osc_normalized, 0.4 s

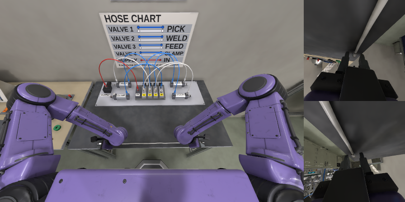R 284 -304 21, 0 -71 -70, 100 1 -1, 32. L 273 315 21, -1 71 -71, -100 -2 0, 32. Base. Head 0 54. Camera 123 0 684, 58 0 -81, 0 -100 0

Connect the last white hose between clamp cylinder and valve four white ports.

[-0.001, -0.001, -0.009, 0.000, 0.000, 0.000, 0.32, -0.002, -0.001, -0.012, 0.000, 0.000, 0.000, 0.32, 0.000, 0.000, 0.000, 0.000, 0.000]
